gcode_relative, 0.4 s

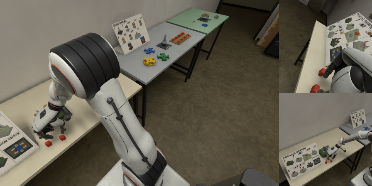R 541 163 72, 1 0 -100, 32 95 1, 20, tips 21 37 176, 22 96 178, 9 61 105, -14 57 94, -30 55 85. Base. Camera -6 98 756, 45 -50 -74, -74 -67 0

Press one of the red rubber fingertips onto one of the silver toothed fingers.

G91 G1 X-3.1 Y-6.9 Z-28.1 A0.0 B0.0 C0.0 S20.0
